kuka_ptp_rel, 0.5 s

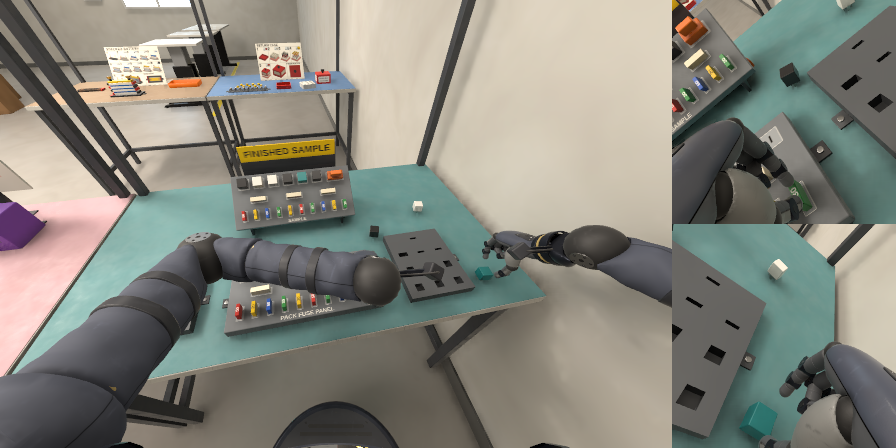R joints 72 90 -86 118 62 -46 36, 468 -404 71, 0 0 -100, 100 6 0, 25, tips 15 19 124, 15 75 125, 7 43 74, -10 40 66, -22 39 60. L joints 68 6 -88 114 32 -106 105, 418 -81 62, 1 -8 -100, -100 -9 0, 2, tips 15 -34 124, 16 -58 125, 6 -44 74, -10 -40 66, -22 -39 59. Torso joints 689. Base. Head 0 45. Camera 132 0 553, 71 0 -71, 0 -100 0

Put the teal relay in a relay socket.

R: PTP_REL {A1 -0.08, A2 -0.04, A3 -0.08, A4 -0.11, A5 -0.05, A6 0.15, A7 0.00}
L: PTP_REL {A1 2.05, A2 12.02, A3 2.59, A4 8.80, A5 3.85, A6 12.90, A7 -10.93}
L: GRIP(18.2)
L: SET_thumb({thumb_x 0.0, thumb_y 4.4, thumb_z 0.2})
L: SET_index({index_x -0.1, index_y -5.4, index_z -0.2})
